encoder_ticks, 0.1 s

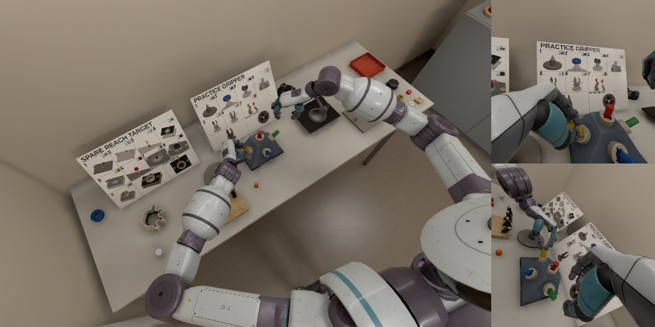R joints 85 32 -57 93 70 -66 -9, 800 -21 207, 7 3 -100, 53 85 7, 45, tips 22 25 153, 33 90 154, 9 91 154. L joints 74 60 -68 107 38 -35 87, 769 206 102, 19 -58 -79, -97 -22 -7, 6, tips 21 -43 152, 33 -65 153, 9 -75 154. Torso joints 479. Base. Camera 208 386 1142, 42 -14 -90, -38 -93 -3
3015,2416,1403,3104,2844,1293,1946,45,22,25,153,33,90,154,9,91,154,2885,2729,1271,3265,2476,1653,3037,6,21,-43,152,33,-65,153,9,-75,154,479,0,0,2048

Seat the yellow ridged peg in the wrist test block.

3015,2416,1404,3104,2844,1293,1945,45,22,25,153,33,90,154,9,91,154,2881,2738,1259,3253,2472,1739,2977,0,21,-61,146,33,-63,153,8,-57,146,479,0,0,2048
